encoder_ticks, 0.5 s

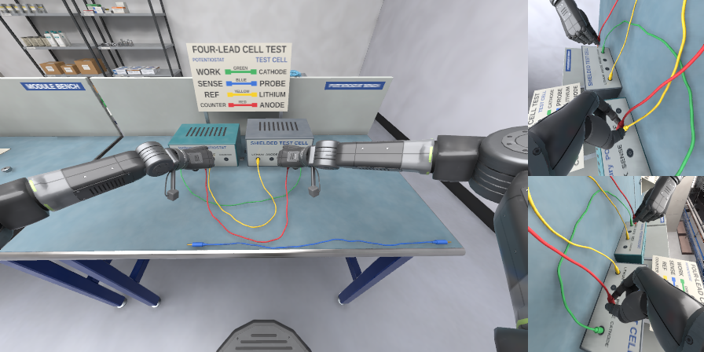R joints 104 33 -118 93 49 -22 1, 629 -95 90, 68 -16 -71, 21 98 -1, 1, tips 16 35 125, 16 58 126, 7 45 63, -10 43 56, -22 42 51. L joints 87 53 -93 96 63 -30 -32, 621 222 91, 68 21 -71, -29 96 0, 2, tips 15 -33 124, 16 -56 126, 6 -45 62, -10 -43 56, -22 -42 51. Torso joints 278. Base. Head 0 40. Camera 104 1 522, 73 0 -68, 0 -100 0
3237,2429,702,3101,2611,1797,2056,1,16,35,125,16,58,126,7,45,63,-10,43,56,-22,42,51,3040,2656,986,3142,2766,1712,1686,2,15,-33,124,16,-56,126,6,-45,62,-10,-43,56,-22,-42,51,278,0,0,2048,2047,2503

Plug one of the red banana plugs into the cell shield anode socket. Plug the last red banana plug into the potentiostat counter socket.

3296,2267,504,2952,2840,2033,1933,0,17,46,122,18,47,122,6,45,63,-10,43,56,-21,42,51,3026,2566,975,2998,3088,1773,1305,0,16,-41,122,17,-48,123,6,-45,62,-10,-44,56,-21,-42,51,279,0,0,2048,2047,2503
